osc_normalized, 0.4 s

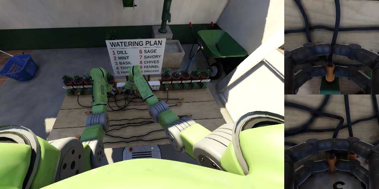R 551 90 45, -7 29 -95, -1 96 29, 0, tips 18 -3 130, 18 6 130, -18 12 130, -18 -12 130. L 541 249 41, -4 -1 -100, -1 100 -1, 0, tips 19 7 130, 18 -7 130, -18 -13 129, -18 9 129. Base. Camera 104 -3 743, 52 -3 -85, -6 -100 0

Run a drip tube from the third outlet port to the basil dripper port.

[-0.002, 0.000, 0.002, 0.000, 0.000, 0.000, 1.00, 0.000, 0.000, 0.000, 0.000, 0.000, 0.000, 0.000, 0.000, 0.000, 0.000, 0.000, 0.000, 0.017, -0.003, 0.001, 0.000, 0.000, 0.000, 1.00, 0.000, 0.000, 0.000, 0.000, 0.000, 0.000, 0.000, 0.000, 0.000, 0.000, 0.000, 0.000, 0.000, 0.000, 0.000]
